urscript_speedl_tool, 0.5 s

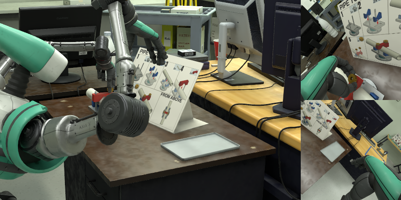R -27 315 1403, 0 100 0, 77 0 64, 96, tips 15 -12 123, 21 106 124, 4 106 125, -13 107 122, -28 104 102. L -163 553 1987, 1 100 -1, -4 -1 -100, 17, tips 15 -31 124, 24 -63 125, 6 -64 125, -10 -41 58, -21 -39 53. Base. Camera 700, 0 29 96, 100 0 0

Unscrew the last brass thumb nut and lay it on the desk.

speedl(in_tool([0.000, 0.000, 0.000, 0.00, 0.00, 0.00]), a=5) # right
rq_move(0) # right
set_thumb([0.000, 0.000, 0.000]) # right
set_index([0.000, 0.000, 0.000]) # right
set_middle([0.000, 0.000, 0.000]) # right
set_ring([0.000, 0.000, 0.000]) # right
set_little([0.000, 0.000, 0.000]) # right
speedl(in_tool([0.001, 0.000, 0.000, 0.01, -0.01, -1.17]), a=5) # left
rq_move(206) # left
set_thumb([-0.006, 0.044, 0.015]) # left
set_index([0.003, -0.021, 0.006]) # left
set_middle([0.001, -0.021, 0.008]) # left
set_ring([0.000, 0.000, 0.002]) # left
set_little([-0.001, 0.000, 0.002]) # left
set_base([0.000, 0.000, 0.000])
